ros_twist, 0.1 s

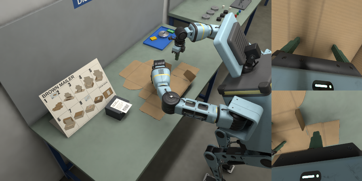R 614 -136 113, 1 0 -100, 2 -100 0, 0. L 611 88 16, 0 -17 -99, -100 -1 0, 109. Base. Camera 82 1071 1102, 42 -55 -72, -81 -59 -2

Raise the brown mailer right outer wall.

right_twist: {linear: {x: -0.009, y: -0.015, z: 0.000}, angular: {x: 0.00, y: 0.00, z: 0.00}}
right_gripper: {position: 0.000}
left_twist: {linear: {x: 0.000, y: 0.000, z: 0.000}, angular: {x: 0.00, y: 0.00, z: 0.00}}
left_gripper: {position: 0.110}
cmd_vel: {linear: {x: 0.000, y: 0.000}, angular: {z: 0.00}}
